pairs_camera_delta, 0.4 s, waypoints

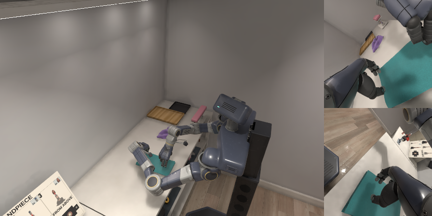R 30 381 1530, -8 73 68, -43 59 -68, 40, tips 15 19 124, 24 74 125, 6 74 125, -10 40 66, -21 39 59. L -131 340 1595, -12 72 68, -44 58 -69, 40, tips 15 -20 124, 24 -75 125, 6 -74 125, -10 -40 66, -21 -40 59. Base. Camera 1179, 2 -86 -51

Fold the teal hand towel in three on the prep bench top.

R: position x=-26 y=+28 z=-29 rotation rx=+6.0 ry=+0.1 rz=+2.1 grip=+1 thumb thumb_x=+0 thumb_y=+0 thumb_z=+0 index index_x=+0 index_y=+0 index_z=+0 middle middle_x=+0 middle_y=+0 middle_z=+0 ring ring_x=+0 ring_y=+0 ring_z=+0 little little_x=+0 little_y=+1 little_z=+0 | L: position x=-15 y=+31 z=-36 rotation rx=+6.6 ry=-0.2 rz=+2.4 grip=-1 thumb thumb_x=+0 thumb_y=+0 thumb_z=+0 index index_x=+0 index_y=+0 index_z=+0 middle middle_x=+0 middle_y=+0 middle_z=+0 ring ring_x=+0 ring_y=+0 ring_z=-1 little little_x=+0 little_y=+0 little_z=+0 | base forward=+0 left=+0 turn_left=+0.0
